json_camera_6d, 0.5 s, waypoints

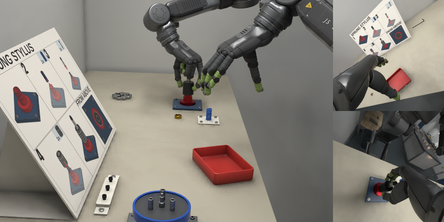R 66 -82 1331, -3 95 32, 92 16 -37, 34, tips 16 22 124, 24 71 125, 6 72 126, -10 42 56, -22 41 51. L 141 -51 930, -2 94 33, 99 -1 12, 96, tips 15 12 123, 21 -106 124, 4 -106 125, -13 -107 122, -28 -104 102. Base. Camera 427, 3 -94 -33
{"right": {"position": [0.066, -0.082, 1.331], "rotation": [0.401, -0.282, 0.871, 0.916, 0.156, -0.371], "gripper": 0.034, "thumb": [0.016, 0.022, 0.124], "index": [0.024, 0.071, 0.125], "middle": [0.006, 0.072, 0.126], "ring": [-0.010, 0.042, 0.056], "little": [-0.022, 0.041, 0.051]}, "left": {"position": [0.141, -0.051, 0.930], "rotation": [-0.115, -0.329, 0.937, 0.993, -0.014, 0.117], "gripper": 0.096, "thumb": [0.015, 0.012, 0.123], "index": [0.021, -0.106, 0.124], "middle": [0.004, -0.106, 0.125], "ring": [-0.013, -0.107, 0.122], "little": [-0.028, -0.104, 0.102]}, "base": [0.000, 0.000, 0.000]}

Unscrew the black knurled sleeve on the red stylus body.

{"right": {"position": [0.066, -0.081, 1.331], "rotation": [0.401, -0.283, 0.871, 0.916, 0.155, -0.371], "gripper": 0.048, "thumb": [0.016, 0.016, 0.124], "index": [0.023, 0.078, 0.125], "middle": [0.006, 0.079, 0.125], "ring": [-0.010, 0.040, 0.063], "little": [-0.021, 0.039, 0.059]}, "left": {"position": [0.141, -0.051, 0.930], "rotation": [-0.115, -0.329, 0.937, 0.993, -0.015, 0.117], "gripper": 0.096, "thumb": [0.015, 0.012, 0.123], "index": [0.021, -0.106, 0.124], "middle": [0.004, -0.106, 0.125], "ring": [-0.013, -0.107, 0.122], "little": [-0.028, -0.104, 0.102]}, "base": [0.000, 0.000, 0.000]}
